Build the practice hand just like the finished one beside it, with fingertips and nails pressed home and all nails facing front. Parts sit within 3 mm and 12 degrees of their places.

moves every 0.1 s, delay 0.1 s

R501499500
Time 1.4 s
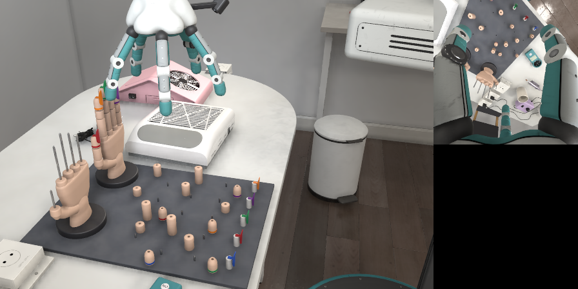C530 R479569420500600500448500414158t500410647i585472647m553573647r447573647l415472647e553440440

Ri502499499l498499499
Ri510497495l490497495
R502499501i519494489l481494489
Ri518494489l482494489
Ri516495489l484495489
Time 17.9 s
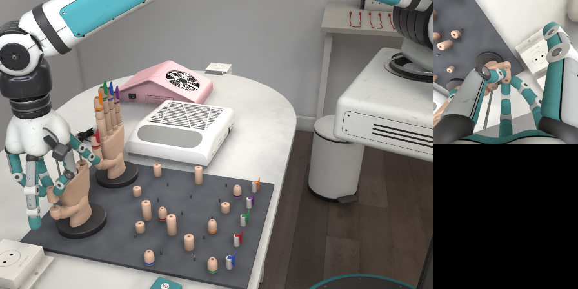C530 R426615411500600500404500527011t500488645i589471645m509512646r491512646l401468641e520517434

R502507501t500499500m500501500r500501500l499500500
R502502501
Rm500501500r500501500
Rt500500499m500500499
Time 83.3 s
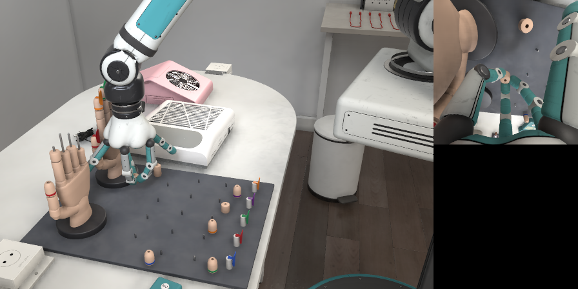C530 R455632451500600500551500414011t500486646i607465634m508510646r491511647l393465634e527500452

R502446500i494502505l506502505
R501444500t500527479i495502503
R500445500499498500500i495502503
R499448499499493500500
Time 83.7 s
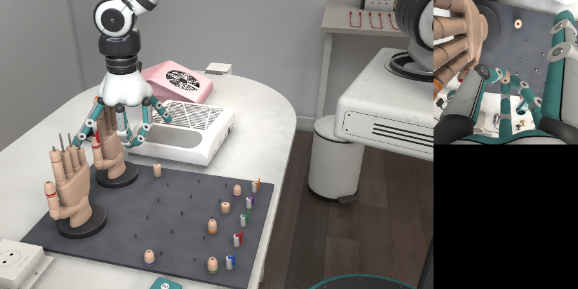C530 R455609451500600500551500414011t500487645i600468640m508510646r491511647l399467639e537488452

R499452498500487499500i495502503
R496454496500483499500t500527480i495502503
R492455493500482500500
R486458488500482500500i496501502m483478480
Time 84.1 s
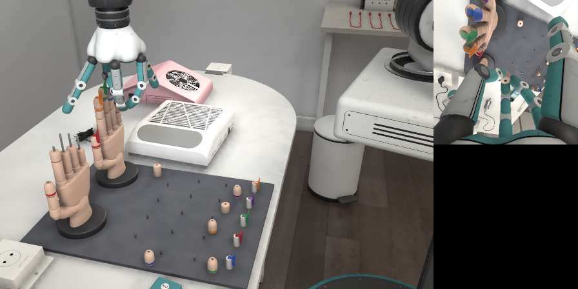C530 R453588449500600499568500427011t500487645i594470643m508510646r492511647l400468640e544481452

R481464484500483500500
R475478478500483500500
R471492473500482500500
R471508472500482500500i498501501
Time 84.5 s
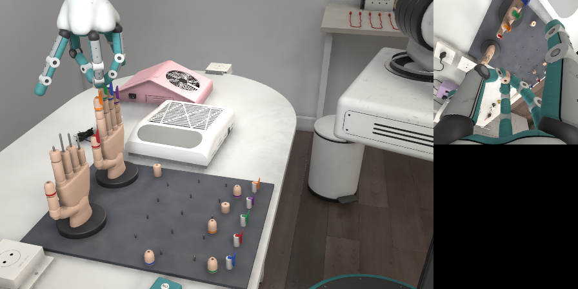C530 R443575441500600500585500447011t500487645i591470644m508510646r491511647l400468640e542483449

R474519475500483500500
R480524481500486500500
R486523486499490501500
R493519493
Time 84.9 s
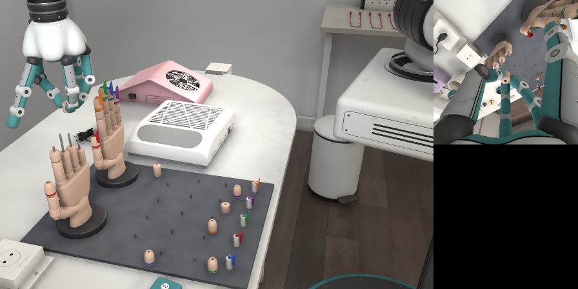C530 R432584431501600500595499469011t500487645i590471645m508510646r491511647l400468640e531496444

R499513499500499501500
R501506501
R502501500
hold
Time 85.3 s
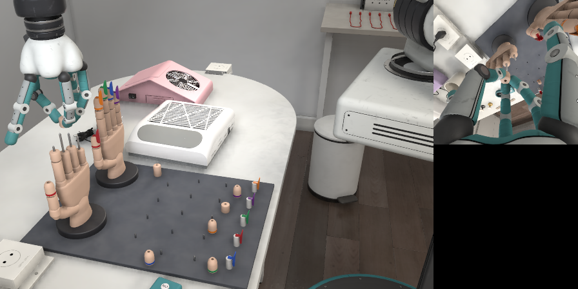C530 R430589430501600500596499471011t500487645i590471645m508510646r491511647l400468640e528499443

hold
R502501502
R503505503i499500500m482479480r518478479
R503507502
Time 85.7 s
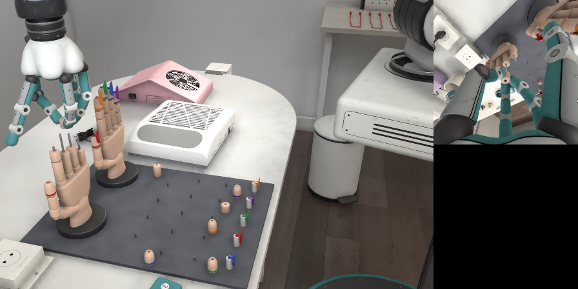C530 R431590430500600500596500471011t500487645i590471645m508510646r491511647l400468640e528499443

R503508501
R502507501
R501506501
hold
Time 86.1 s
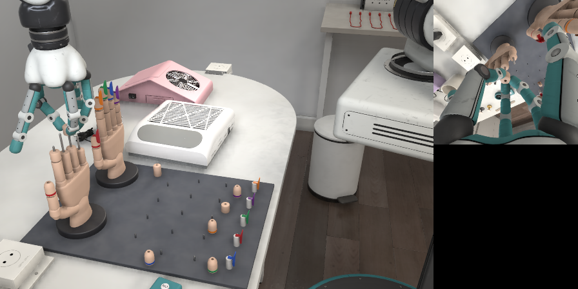C530 R431594431500600500596500471011t500487645i589471645m508511646r491511647l400468640e528500444

hold
hold
hold
R501506500499500499500
R501512500499500497500t500520487m486483486r515483486
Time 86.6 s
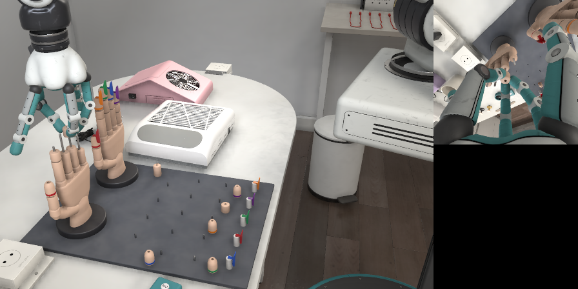C530 R431595431500600500596500471011t500487645i589471645m507511646r491511647l400468640e527500444

R501513501t500507496m495494496r505494496
R501509501499500499500t500499500m500501500r499500500
R502504500
Rt500500499m500500499r500500499
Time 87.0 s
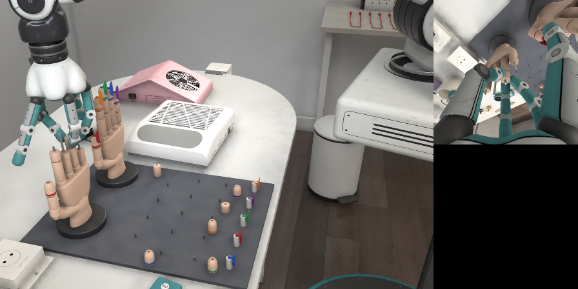C530 R431600431504600499596496471013t500485646i589471645m508512647r491512647l400468640e525504444

R501500500t500500499m500500499r500501499
Rt500498499m502502499r499502499
Rt500493500i508497496m505507500r496507500l496499497
Rt500489501i515495491m507509500r495508500l494498495
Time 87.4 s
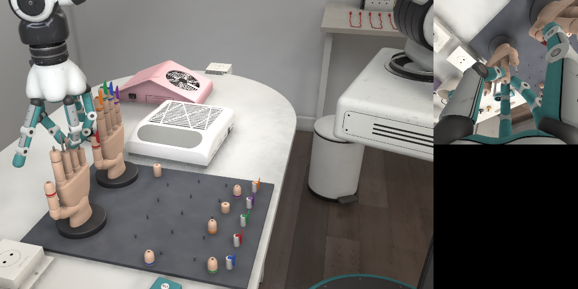C530 R431600431504600498596496471017t500484645i589471645m509513646r490513646l400468640e525504444

Rt500493501i516495490m505506500r497506500l491497492
Rt500498501i514495490m502503500r499502500
Ri510497493l493498494
Ri507498494l495498496
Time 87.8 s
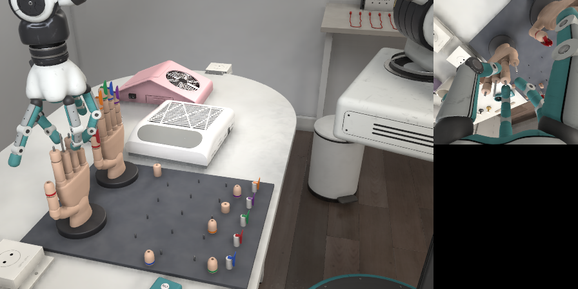C530 R431600431504600498596496471034t500475646i605466635m515520646r486520646l392465633e525504444

hold
Ri502499498
R502495500
R502487500
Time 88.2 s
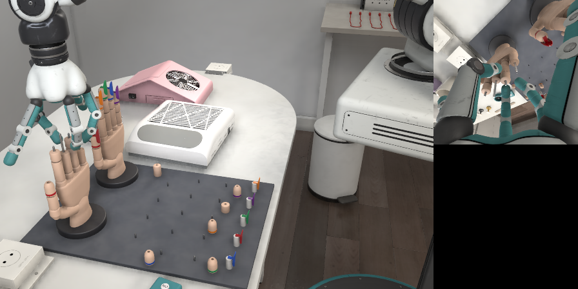C530 R431600431504600498596496471033t500476647i612464630m515520646r486520646l387463629e525504444

R501477501
R501468502
R505467502
R511473502
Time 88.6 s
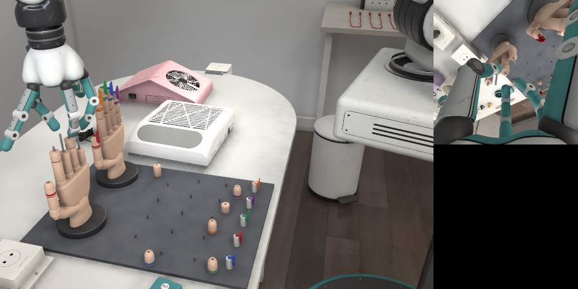C530 R431592431504600498596496471033t500476647i612463629m515520646r486520646l387463629e527501444

R522484502500502500500
R535497502501505500500
R544507503501508501500
R548515503501509502500
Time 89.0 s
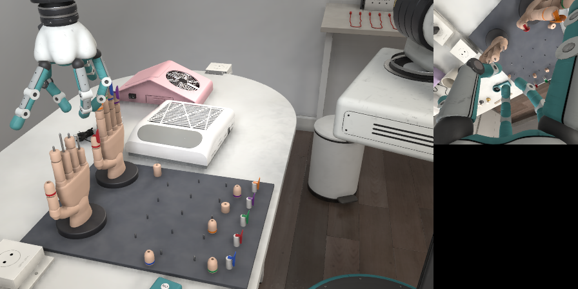C530 R440585431503600499595497467033t500476647i612463629m515520646r486520646l387463629e535491445

R549519504501510502500
R548522504501510501500
R546524504500509500500
R544526505500509500500
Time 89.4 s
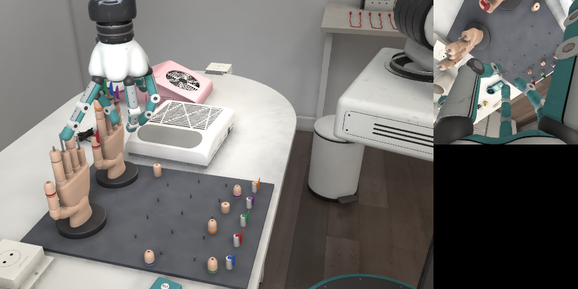C530 R460593433500600500589500454033t500476647i612463629m515520646r486520646l387463629e548479446

R544527505500510500500
R545528504500510500500
R544530504500510500500
R542532504500510500500
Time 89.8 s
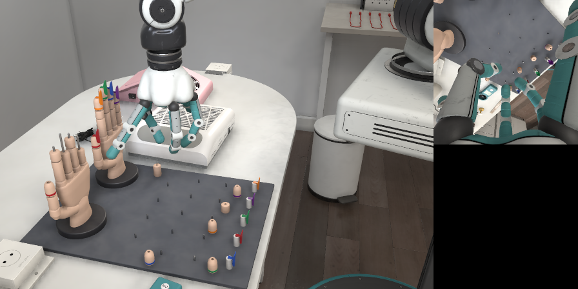C530 R479606434500600500581500441033t500476647i612463629m515520646r486520646l387463629e554475446

R540533503500509500500
R538532502500509500500
R533531502500508500500
R524528502500505500500
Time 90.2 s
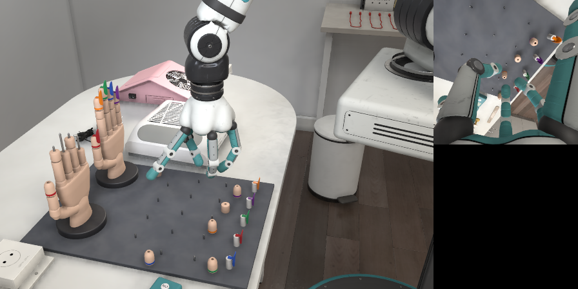C530 R497621435500600500572500430033t500476647i612463629m515520646r486520646l387463629e555474445

R514523502500503500500
R507517501
R503511501
hold
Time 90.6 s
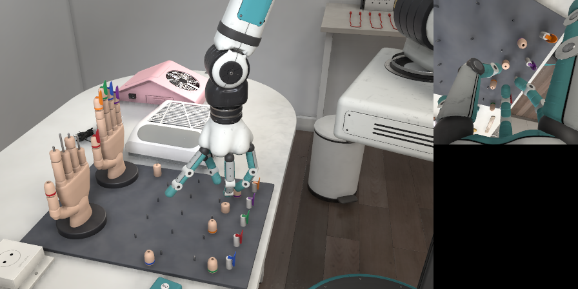C530 R504631436500600500567500426033t500476647i612463629m515520646r486520646l387463629e550478444

hold
hold
R501499500
R501502500
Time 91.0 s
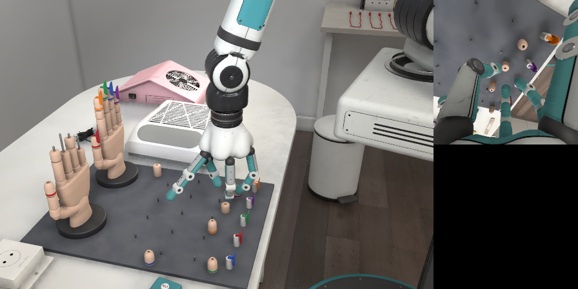C530 R504633436500600500568500426033t500476647i612463629m515520646r486520646l387463629e549479444

R500508500
R499515500
R499519500
R500518501t500503500m499498500r501498500
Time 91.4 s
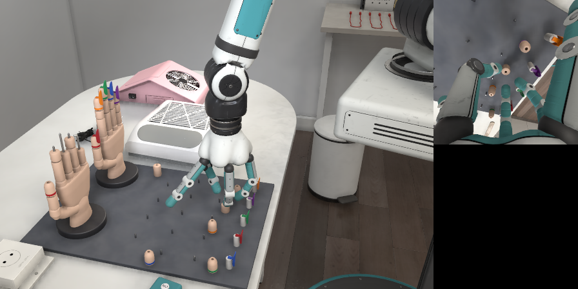C530 R503638436500600500568500426033t500476647i612463629m515520646r486520646l387463629e545481443

R501513501t500505500m498497500r502496500
R501507500t500505500r502496500
R501502500t500505500m498497500r503496500
Rt500505500m498497500r503496500
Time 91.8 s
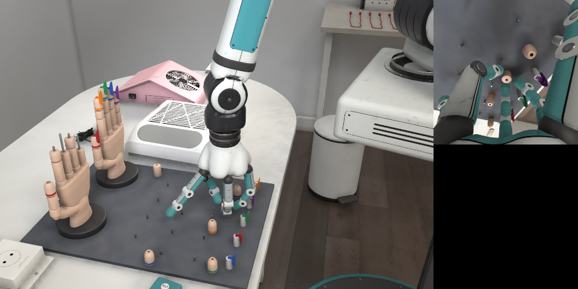C530 R503643436500600500568500426025t500481647i612463629m513518646r488516646l387463629e541485443

Rt500505500m498497500r503496500
Rt500505500m498497500r503496500
Rt500505500m497497500r503496500
R501496500t500501500m497496500r501500500
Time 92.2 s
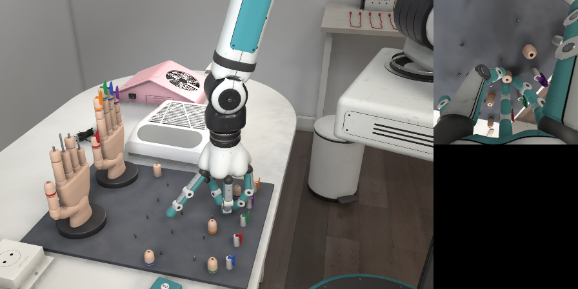C530 R503643436500600500568500426016t500486647i612463629m511515647r490513647l387463629e540485443

R501489500t500510494i498501501m495493496r506492495l501500501
R497477501500499500500t500521485i495502505m489485488r512484487l504501503
R491465501500496500500t500524482i494502505m487483485r514481484l507502506
R484457501500494500500t500520486i494502505m489485488r512484487l506502505
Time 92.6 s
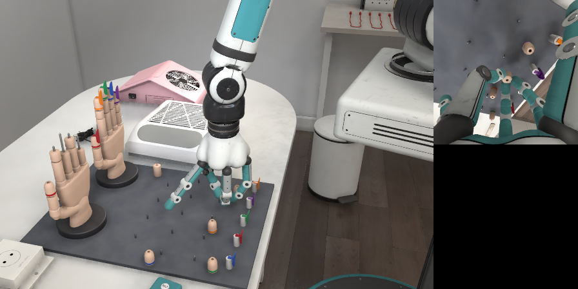C530 R502636436500600500569500427012t500489646i610464632m510513646r491511646l390464632e544482443

R478455500500492500500t500522485i494502505m487483487r513482486l506502505
R474455499500490499500t500524482i494502505m486481485r515480483l506502505
R471457499500490499500t500527479i494502504m484479482r516478481l506502505
R468460499500491500500i494502504l506502504
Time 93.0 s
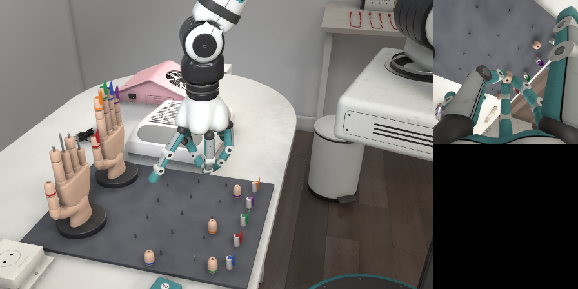C530 R491616436500600500578500437012t500489645i603467638m510513646r492511646l397466638e554475446

R467463500500491500500i495502503l503501502
R466464501500490500500t500526480i494502503
R464464501500490500500l502501501
R462465500500490500500i495502503m484480483
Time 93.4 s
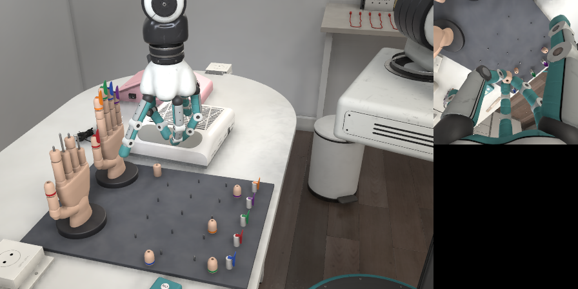C530 R476600436500600500586500449012t500489645i595469642m510513646r491511646l401468641e556474447

R461468499500491500500i495502502l503501502
R459470499500491500500r517478481l503501502
R457473500500490501500
R456477501500490501500
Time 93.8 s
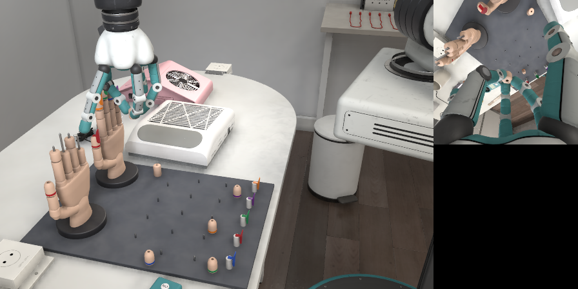C530 R458587436501600500593499462012t500489645i589471645m510513646r491511646l405469643e549478447

R456483501500491500500
R459493500500492500500
R466506500500493501500
R475516500500494501500
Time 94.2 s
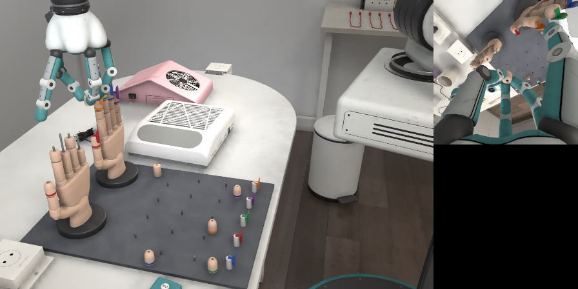C530 R438582436501600500597499475012t500489645i589471645m510513646r491511646l406469643e537488446

R486523501500496501500
R494524501499498501500
R499518500
R501510500500500501500
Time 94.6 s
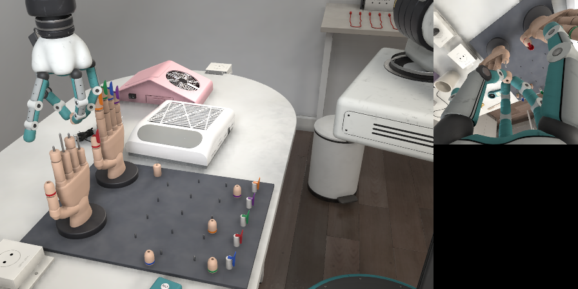C530 R432592436501600500598499480012t500489645i589471645m510513646r491511646l406469643e529497446

R502504500
hold
hold
hold
R501502500
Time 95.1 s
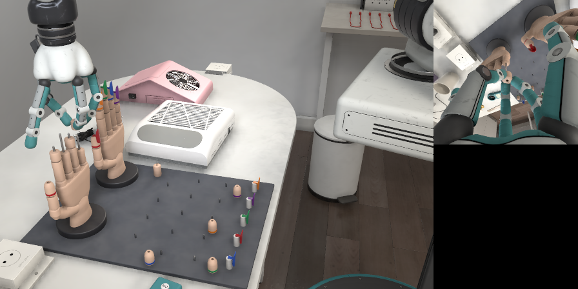C530 R432594436500600500598500480012t500489645i589471645m510513646r491511646l406469643e529498446

R500506500m483480482r518478480
R500508500
R500507501
R501506501
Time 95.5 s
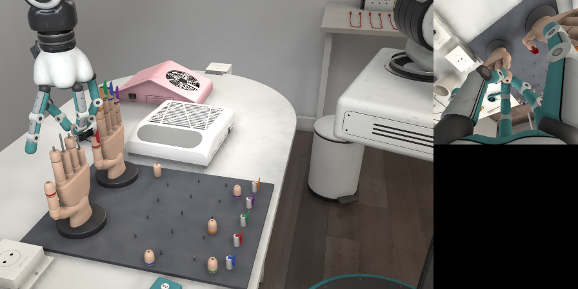C530 R432597436500600500598500480012t500489645i589471645m510513645r492511646l406469643e528499446

R502505501
R502503501
hold
hold
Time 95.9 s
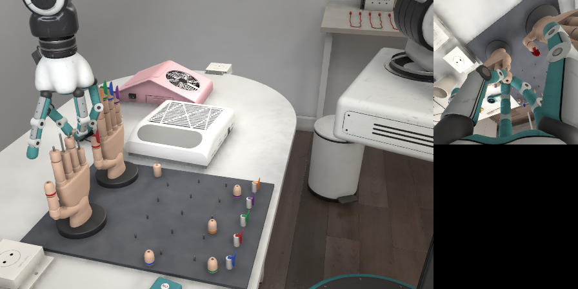C530 R432599436500600500598500480012t500489645i589471645m510513645r491511646l406469643e527500446

Rt500525481
R501500500
R501506500500500499500
R501511501t500520487m486485488r514483486
R501512501500500499500t500507496m495495496r505494496
R500508500t500499500m501500500r500501500
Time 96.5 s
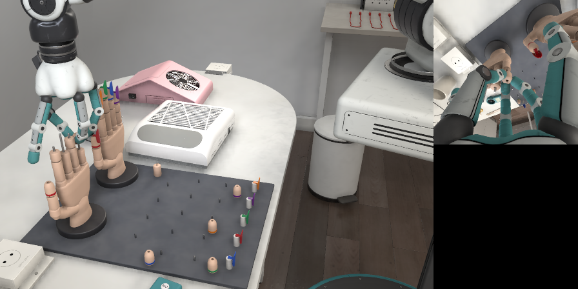C530 R432602436502600500598498480012t500489645i589471645m510513645r491511646l406469643e526502446

R500504500
R501501500m500500499r500500499
Rt500499499m500500499r500500499
Rt500497499i502499499m501502499r498502499l499500499
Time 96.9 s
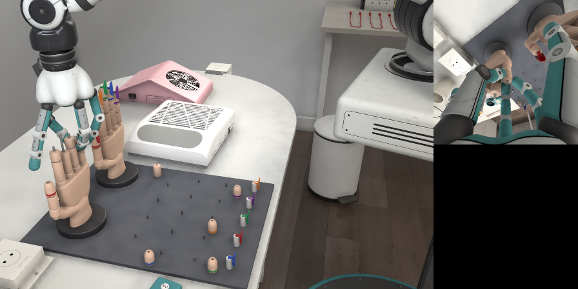C530 R432605436502600500598498480016t500487646i589471645m511515646r490513647l406469643e525503446

Rt500490500i509497496m504506500r496506500l493498496
Rt500490501i515495491m506508501r495507500l489497493
Rm504505501r497505500l487496490
Rt500497501i512496491m501501501r499502501l491497492
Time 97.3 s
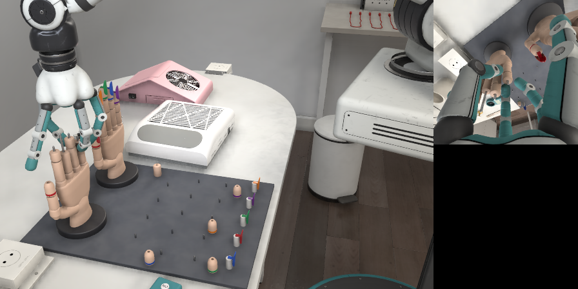C530 R432605436502600500598498480032t500478646i599468639m515521646r486519646l398467638e525503446

Ri508497494l493497494
Ri506498495m498498500
Ri505498496l494498495
Rl496499496
